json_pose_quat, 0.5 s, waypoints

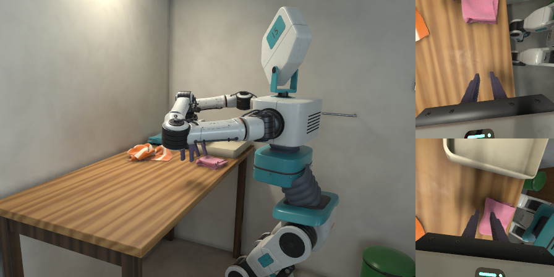R 491 -35 843, -38 -4 -92, -90 -20 38, 32. L 385 223 899, 3 -14 -99, -98 -21 0, 30. Base. Camera -400 1242 1290, 54 -81 -23, -82 -56 4
{"right": {"position": [0.491, -0.035, 0.843], "rotation": [0.138, 0.761, -0.618, -0.139], "gripper": 0.032}, "left": {"position": [0.385, 0.223, 0.899], "rotation": [0.043, 0.776, -0.627, 0.055], "gripper": 0.030}, "base": [0.000, 0.000, 0.000]}

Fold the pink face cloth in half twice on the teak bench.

{"right": {"position": [0.492, -0.040, 0.866], "rotation": [0.054, 0.775, -0.625, -0.075], "gripper": 0.038}}
